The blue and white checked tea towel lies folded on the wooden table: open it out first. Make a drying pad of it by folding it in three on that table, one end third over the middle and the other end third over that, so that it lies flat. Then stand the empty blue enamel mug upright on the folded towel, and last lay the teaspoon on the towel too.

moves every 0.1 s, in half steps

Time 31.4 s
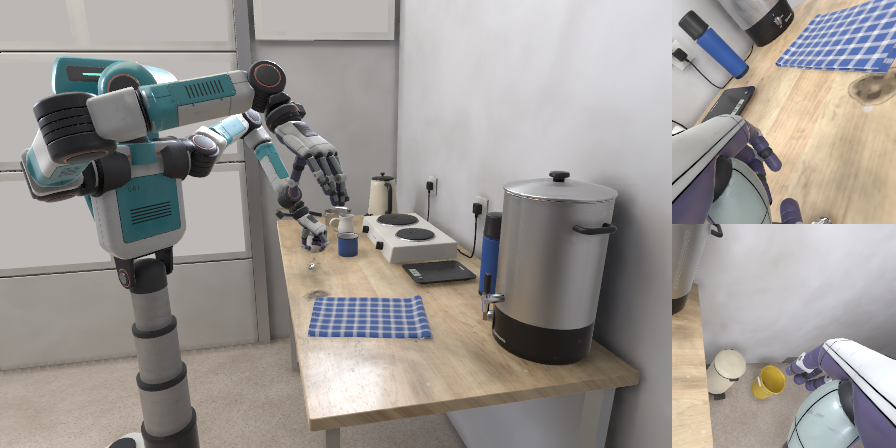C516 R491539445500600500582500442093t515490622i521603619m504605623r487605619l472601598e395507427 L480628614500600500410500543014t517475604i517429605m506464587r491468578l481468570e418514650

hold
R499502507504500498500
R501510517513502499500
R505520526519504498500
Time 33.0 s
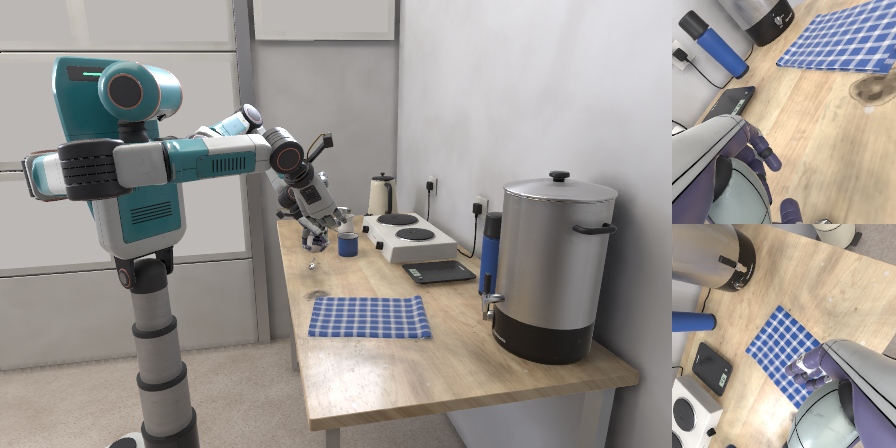C516 R498553499528516595530592475093t515490622i521603619m504605623r487605619l472602598e401524427 L480628614500600500410500543014t517475604i517429605m506464587r491468578l481468570e418514649

R529486551597554552500e509536505
R538486532596554556500e511538506
R545488518595554559500e509538507
R552494504594556561500e514532511
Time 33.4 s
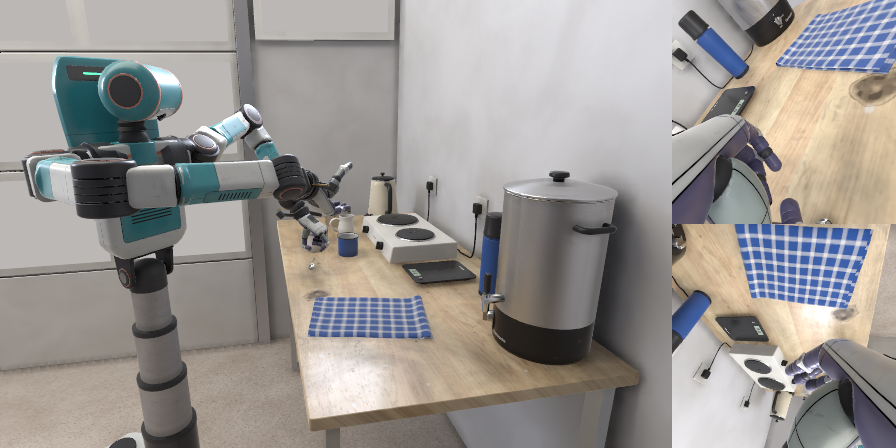C516 R508548506567474569491590542093t515490622i521603619m504605623r487605619l472602598e403532428 L480628614500600500410500543014t517475604i517429605m506464587r491468578l481468570e418514649

R555504491591556563500e512528512
R556516478588556562500e515526515
R551536471584556564500e510528513
R544552466581556565500e513528516
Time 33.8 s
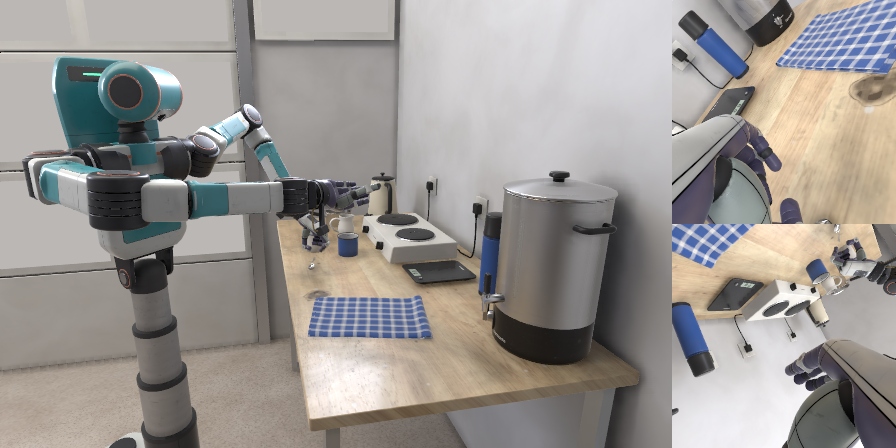C516 R521553500598487517489536592093t515490622i521603619m504605623r487605619l472602598e406538431 L480628614500600500410500543014t517475604i517429605m506464587r491468578l481468570e418514649

R534566468578554564500e514524518
R522578471574554564500e514522518
R509590476567552565500
R495596483561550565500
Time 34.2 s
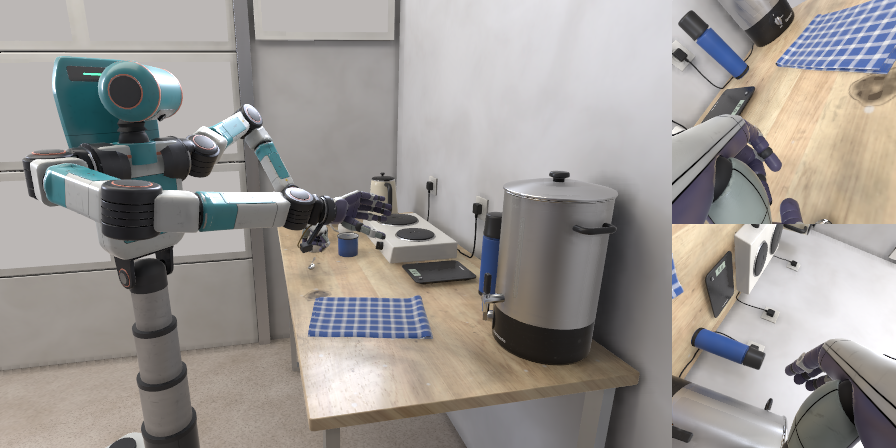C516 R526572493591538483525484596093t515490622i521603619m504605623r487605619l472602598e409543435 L480628614500600500410500543014t517475604i517429605m506464587r491468578l481468570e419514649

R483596490556548563500
R471592499552546558500
R463588505546544556500
R458580509541540554500
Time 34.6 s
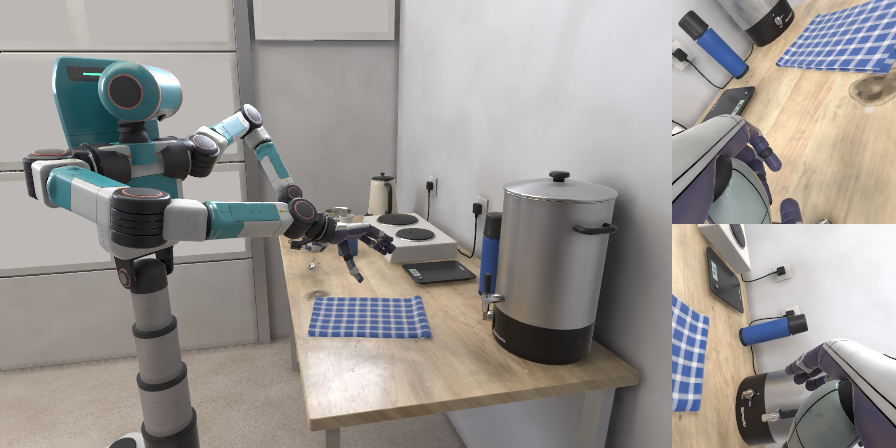C516 R520594492555581480566472569093t515490622i521603619m504605623r487605619l472602598e411547439 L480628614500600500410500543014t517475604i517429605m506464587r491468578l481468570e419514649

R456570515535534550500e508508514
R453560518528530544500e510502513
R456546519521528539500 L498498501
R461540517520522535500
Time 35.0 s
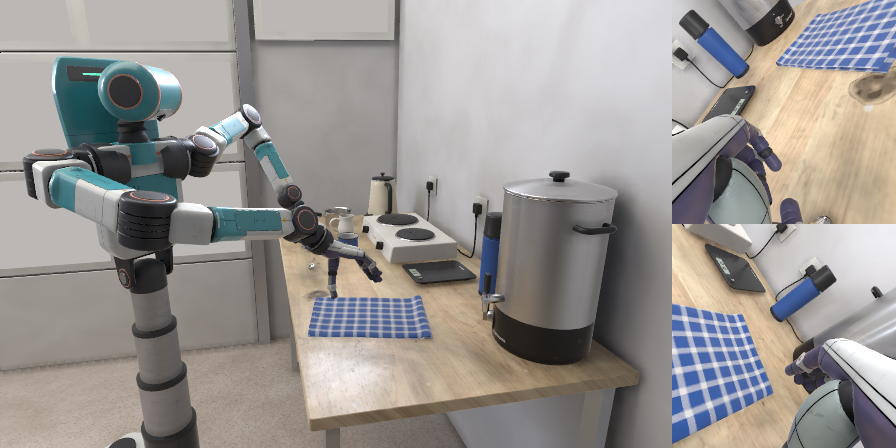C516 R508609496520598491588486545093t515490622i521603619m504605623r487605619l472602598e412550441 L480628615500600500410500543014t517475604i517429605m506464587r491468578l481468570e418514650

R468532512516518528500
R472524510511514521500e502504504
R480514509506510515500e504496505
R489506505504504509500
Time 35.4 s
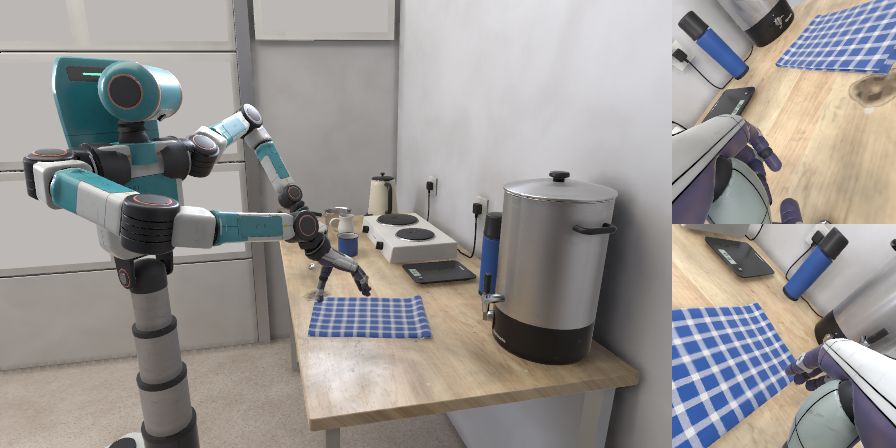C516 R502614498502600499594498534093t515490622i521603619m504605623r487605619l472602598e413551442 L480628614500600500410500543014t517475604i517429605m506464587r491468578l481468570e419514649

L500500500
R498500501 L498500501
hold
hold
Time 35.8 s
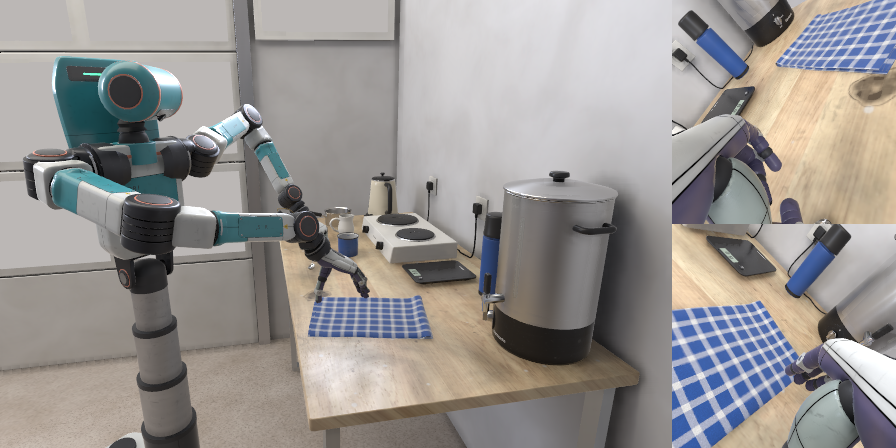C516 R501615499500600500594500534093t515490622i521603619m504605623r487605619l472602598e413551442 L480628614500600500410500543014t517475604i517429605m506464587r491468578l481468570e418514649

R500498500 L500498500
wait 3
R500498500
hold
hold
R498498501
Lt501502503i500496505m500498503r500500501
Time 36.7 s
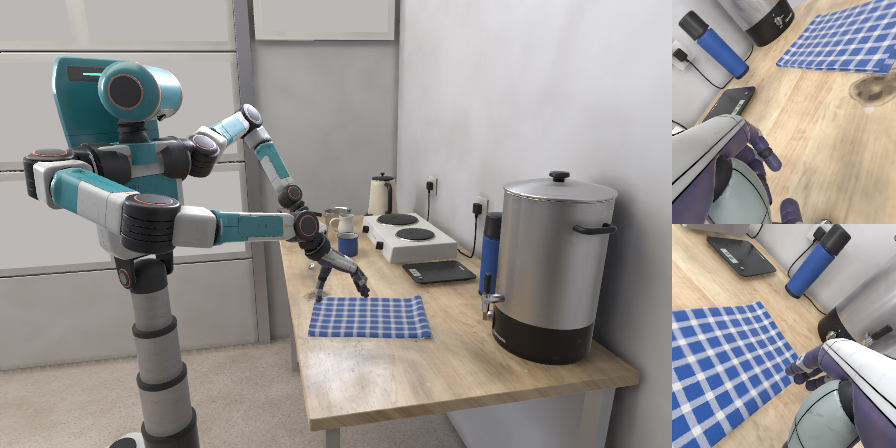C516 R501615499500600500594500534093t515490622i521603619m504605623r487605619l472602598e413551442 L480628614500600500410500543014t517475604i517429605m506464587r491468578l481468570e418514649

Lt502511511i498486512m499488518r499497514l500499505
Lt501522516i500476514m498461534r497480534l497488524
Lt498528514i502474508m498441531r497446541l493461534
Lt497524507i504485503m499446516r497432525l490440523
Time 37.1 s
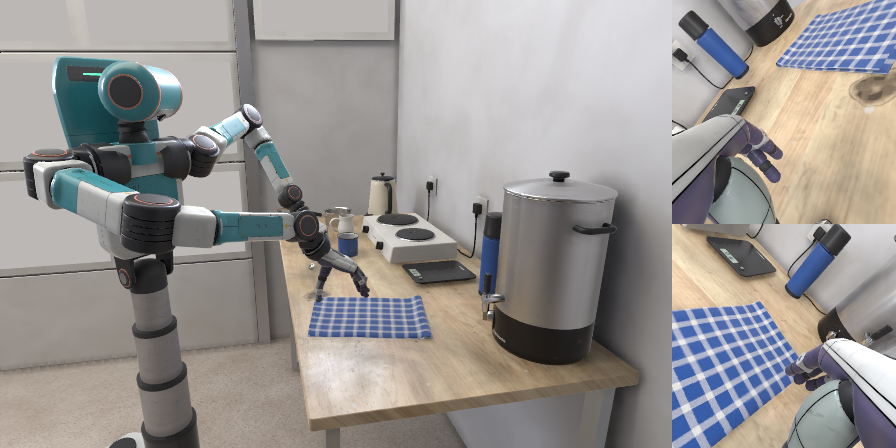C516 R501615499500600500594500534093t515490622i521603619m504605623r487605619l472602598e413551442 L480628614500600500410500543077t517501622i518402620m504417624r488433620l476444602e418514649

Li504492499m500471503r499449507l493446505
Li503496499m500487499r500479498l498471495
Lr500492498l500487494
Rt500502500i500499501m500498500r500498500l500499501 L499500494t499499499i501502500m500500499r500498499l501500500
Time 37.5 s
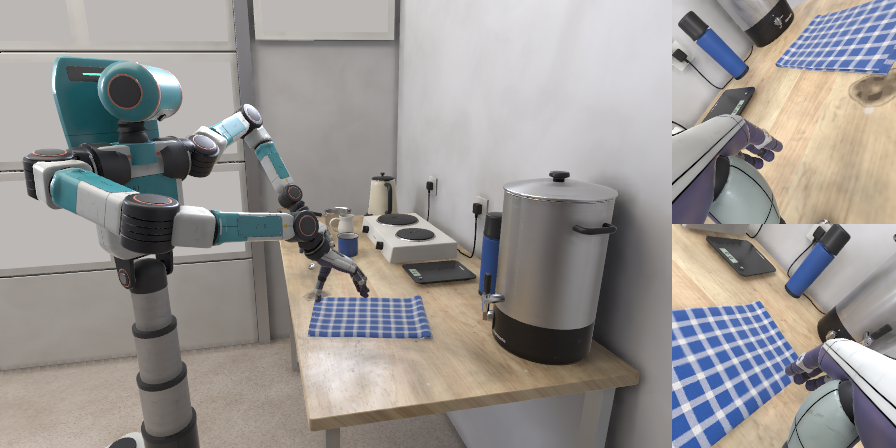C516 R501615498500600500594500534093t515490622i521603619m504605623r487605619l472602598e413551442 L480628614500600500410500543093t516510622i521396619m504396623r487396620l472401600e419514649

R501504502t500505500i500496501m500495500r500495500l500497502 L510500458499494498500t499495500i500506502m500505500r500502499l500505502e544492485
R503510507t500508500i500493502m500492500r500492500l500494503 L521502423500488500500t500492500i500509503m500509500r500507499l500506503e579490470
R504512509t500510500i500491503m500490500r500490500l500493504 L524504405500488500500t500490500i500508502m500510500r500510499l500505502e584500468
R503512507498502501500t500511500m500489500r500490500l501492504 L523504403500488500500t500489500i500507502m500511500r500510500l500503502e574520470
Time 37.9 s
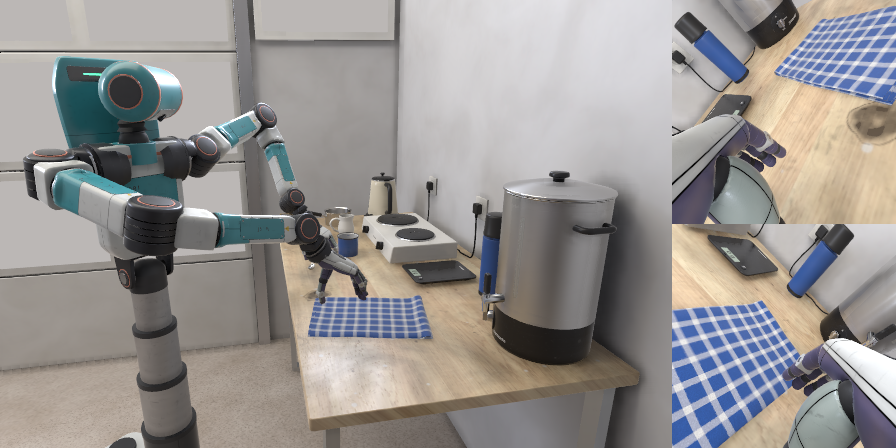C516 R502617500500600500594500534080t515500622i521595622m504595623r488595620l472595602e413552444 L485629598500600500407500536079t515500622i521406622m504406623r487405619l472408603e432513645

R501508508t500511500i500494502m500489500r500490500l501493503 L522502405500486500500t500489500i500508502m500510500r500510500l500504502
R500510509t500511500i500493501m500489500r500489500l501493503 L519504404500486500500t500495500i500508501m500504500r500505500l500505502
R501510506t500509500i500491501m500489500r500489500l500492503 L517508403499486498500m500504500r500504500l500502501
R501512506t500506500i500489501m500489500r500489500l500491503 L512514403499484498500t500499500r500503500l500503501
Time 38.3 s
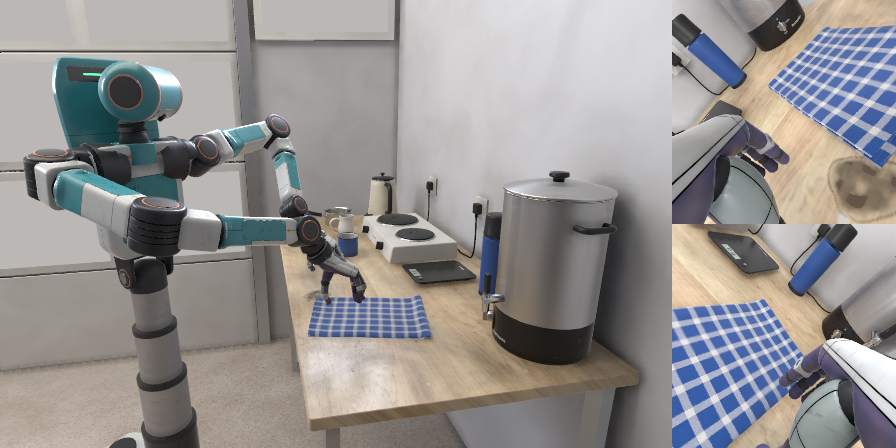C516 R502619501500600500594500533056t515513622i521586623m504581623r488581620l472585606e414553446 L490631577500600500403500525064t515493622i521415623m504414623r487413620l472412605e445524640

R500510509t500505500i500489500m500489500r500489500l500490502 L509518405499482498500t500498500
R502510510t500505500i500490500m500489500r500489500l500490502 L504522404500482496500
R501510508t500506500i500493500m500489500l500489501 L500524404500482496500t500495499i500503500m500502499
R501510506t500507500i500493500m500495500r500494500l500491500 L498524411499482498500t499500500i500499500m500500499
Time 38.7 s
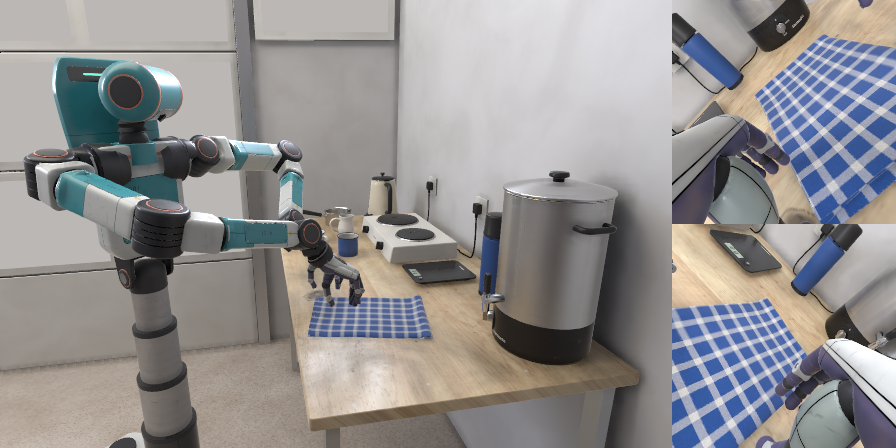C516 R503622503500600500594500533037t515519622i521574623m504567623r488569620l472571608e415555448 L491636555502600500401502511058t515489622i521417623m504416623r487414620l472414605e455546632

R500506504t500507500i500492500m500496500r500496500l500495500 L500514445499488498500t499500500i500499500m500499500
Rt500508500i500492500l500498500 L499504483t500501500
Rt500505500
Rt500505500
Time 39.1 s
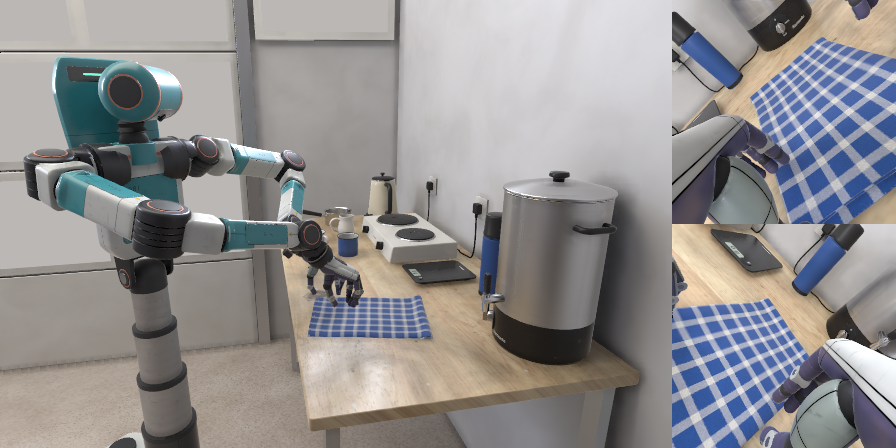C516 R503622504500600500594500533023t515527622i521565623m504565623r488566620l472568608e415555448 L491637551503600500400503508060t515490622i521415623m504415623r487414620l472414605e458554628

Rt500505498i500497499m500499499
Rt500503500i500500499m500501500
Ri500501500m500501500 L502508499
R500498500 L504524498
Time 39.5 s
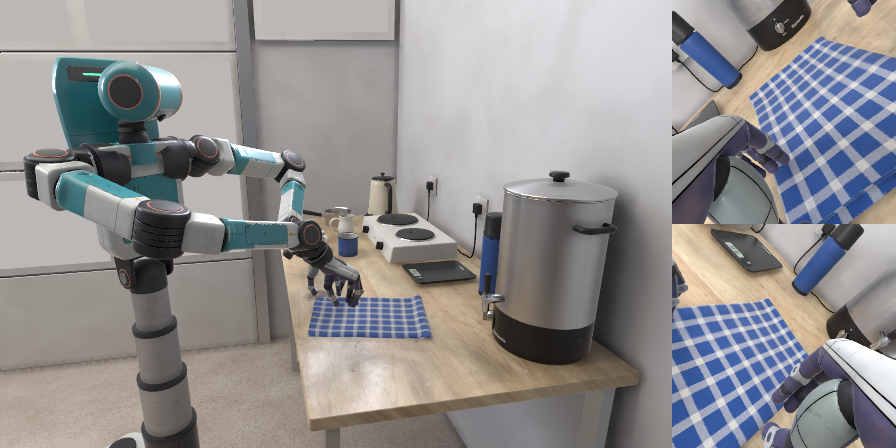C516 R503622504500600500594500533020t515530622i521565623m504565623r488566620l472568608e415555448 L491638551503600500400503508060t515490622i521415623m504414623r487414620l472414605e458554628

L504532498
L504528500
L502518499
hold
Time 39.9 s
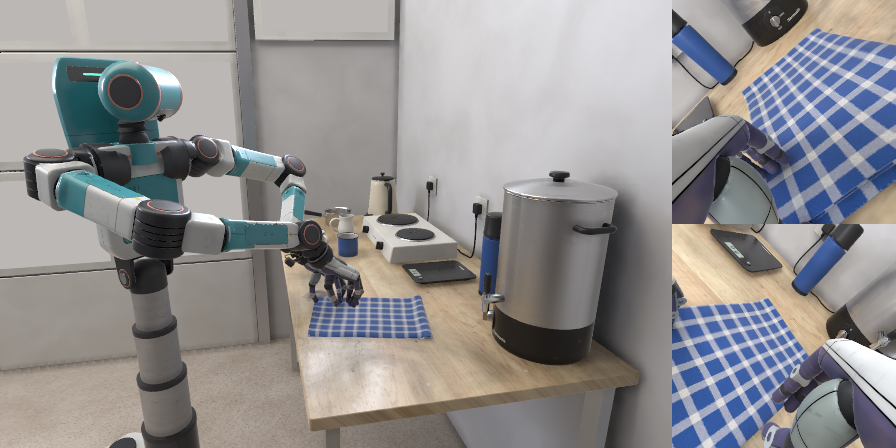C516 R503622504500600500594500533020t515530622i521565623m504565623r488566620l472568608e415555448 L492643551503600500400503508060t515490622i521415623m504415623r487414620l472414605e458558626

L498502501
hold
Lm501500500
Lt500497500i500503500m501504500r500503500l501503501
Lt500496500i500504500m500505500r500505500l501504501
L500500500i500504500m500505500r500505500l500504501
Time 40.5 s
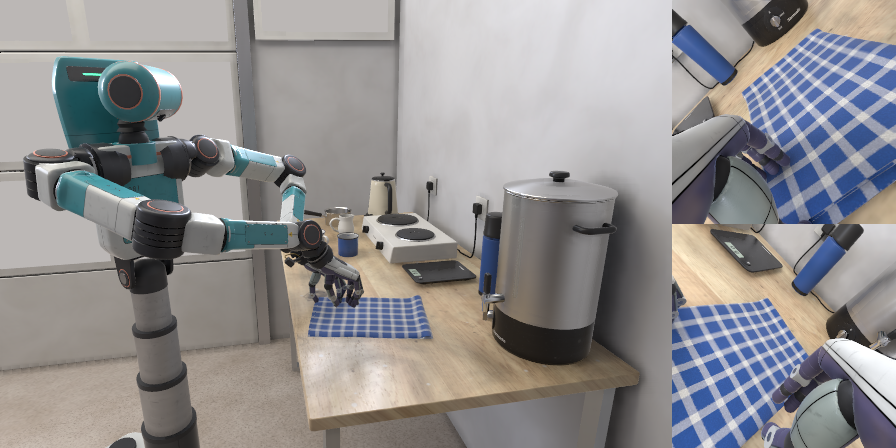C516 R503622504500600500594500533020t515530622i521565623m504565623r488566620l472568608e415555448 L492643551503600500400503508056t515488622i521418623m504417623r487418620l472417606e458558626

Lt500496500i500504500m500505500r500505500l500504501
Li500504500m500505500r500505500l500504501
Lt500497500i500504500m500505500r500505500l500504501
Lt500497500i500505500m500505500r500505500l500505501
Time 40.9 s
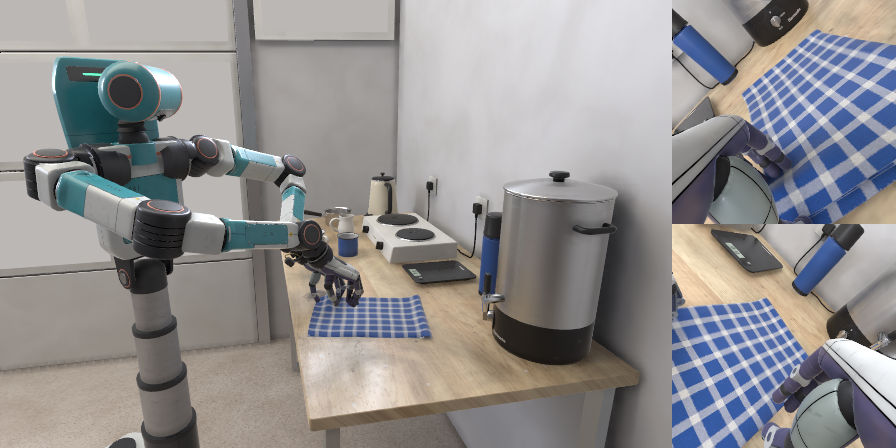C516 R503622504500600500594500533020t515530622i521565623m504565623r488566620l472568608e415555448 L492643551503600500400503508048t515484622i521423623m504421623r487424620l472422607e458558626

Lt500497500i500505500m500505500r500505500l500505501
Lt500497500i500506500m500506500r500506500l500505500
L499500498t500496500i500506500r500506500l500505500
Lt500496500i500506500m500506500r500506500l500505500
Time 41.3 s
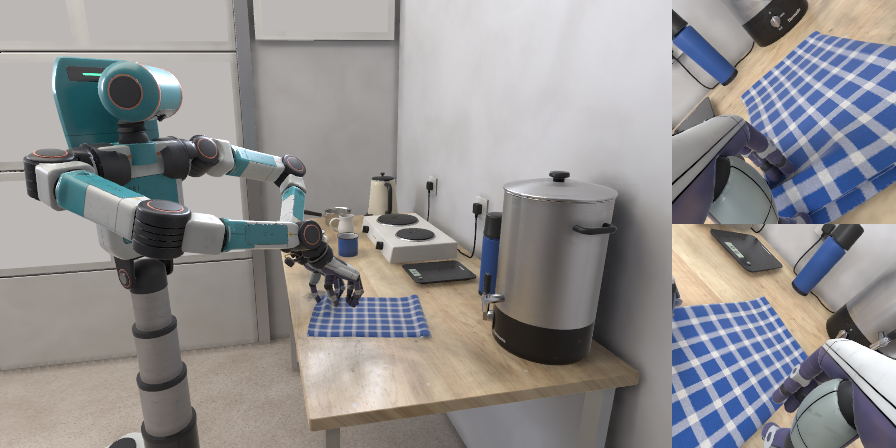C516 R503622504500600500594500533020t515530622i521565623m504565623r488566620l472568608e415555448 L492643551503600500400503508039t515481622i521430623m504426623r487431620l472429608e458558626

Lt500495500i500506500m500506500r500506500l500507500
Lt500495500i500507500m500506500r500506500l500506500
R499500503 L497502503t500495500i500507499m500506500r500506500l500506500
Lt500495500i500507499m500506500r500506500l500504500
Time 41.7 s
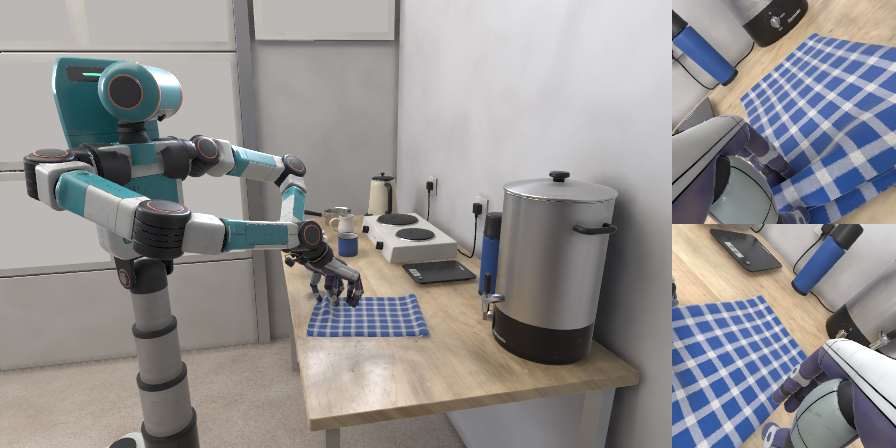C516 R503622504500600500594500533020t515530622i521565623m504565623r488566620l472568608e415555448 L492643551503600500400503508027t515476622i521436623m504433623r487439620l472436608e458558626

Lt500495500i500506499m500506500r500506500l500504500
L498502501t500495500m500506500r500506500l501504500
Lt500494500i500504499m500506500r500506500l501504500
Lt500494500i500505499m500506500r500506500l500504500
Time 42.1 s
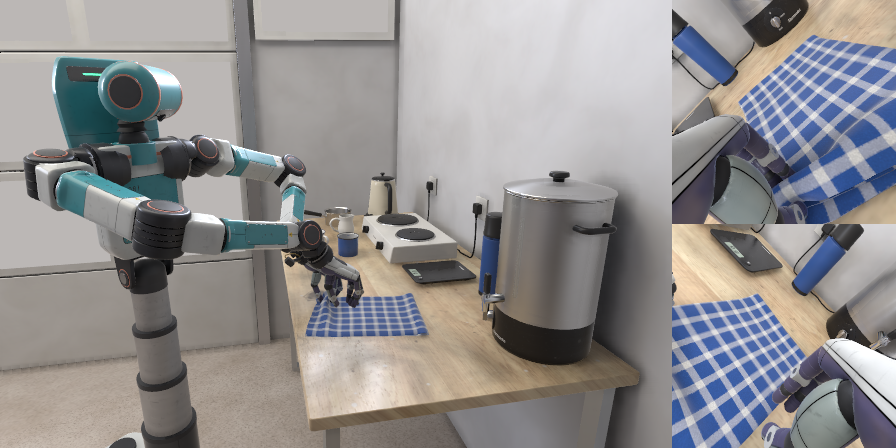C516 R503622504500600500594500533020t515530622i521565623m504565623r488566620l472568608e415556448 L492643551503600500400503508017t515472622i521441622m504439623r487446620l473441608e458558626

Lt500493500m500506500r500506500l500505499
Lt500493499i499500500m500506499r500506499l500505499
Lt500491499i500502499m500507499
Lt500496499i500505499m500502499l500501500
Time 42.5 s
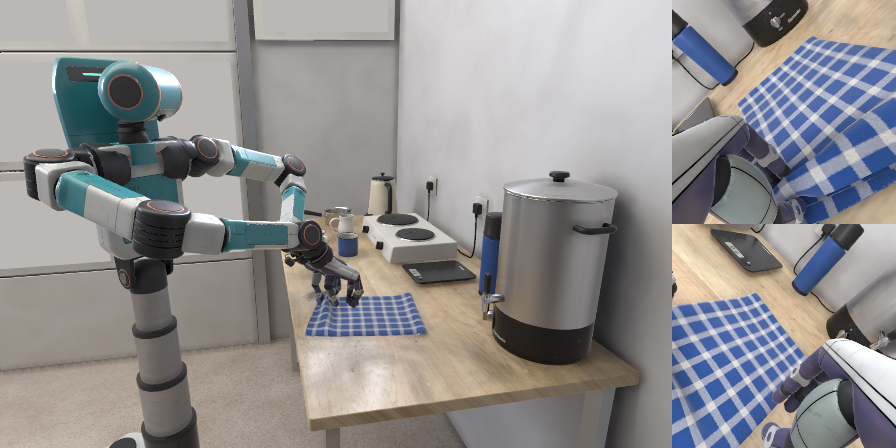C516 R503622504500600500594500533020t515530622i521565623m504565623r488566620l472568608e415556448 L492643551503600500400503508011t515468623i521443622m504443624r487451619l472446607e458558626

Li500502499l500499500
Li500497501l500499500
Li499500500l500503499
Li500504499l500499500
hold
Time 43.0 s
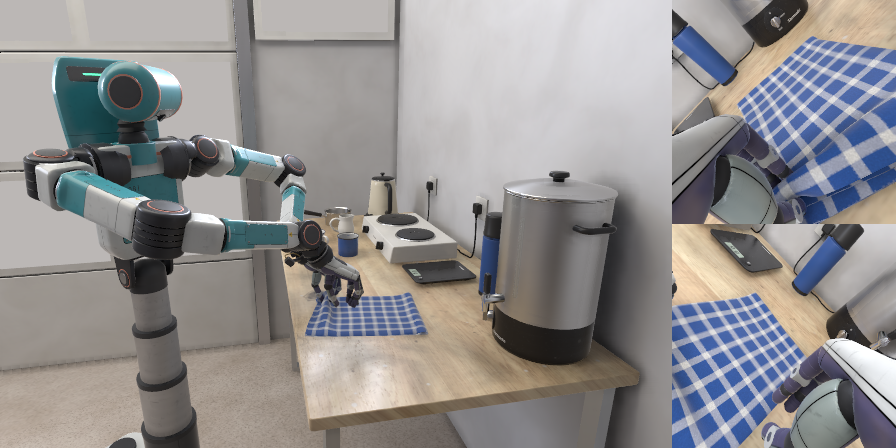C516 R503622504500600500594500533020t515530622i521565623m504565623r488566620l472568608e415556448 L492643551503600500400503508011t515469623i521443622m504443623r487452619l472447606e458558626

hold
Li500505499
L498490501l500497501
L498466501l500494501
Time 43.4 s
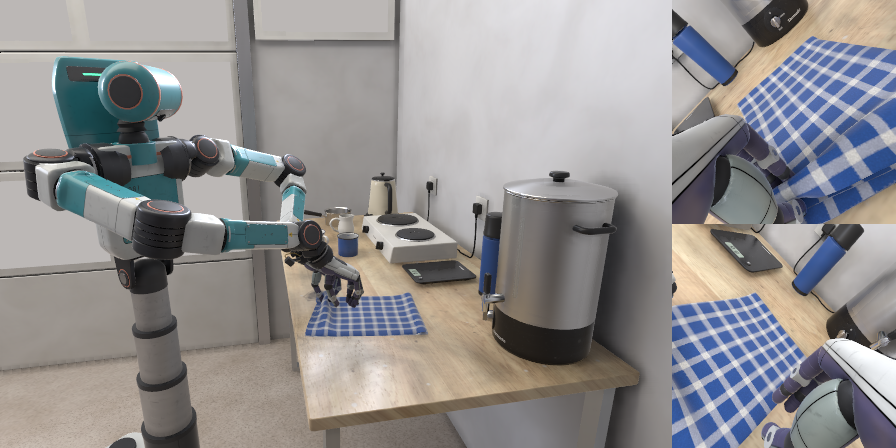C516 R503622504500600500594500533020t515530622i521565623m504565623r488566620l472568608e415556448 L492642551503600500400503508010t515469623i521446621m504443623r487452619l472444607e458557626

L498448501i500505498
L498440501t500488497i499504499m500502499r501500500l501500500
L498454501t502476491i499510496m501506498l500503500
R500500500 L500478500t504465483i498516493m501509496l500504499
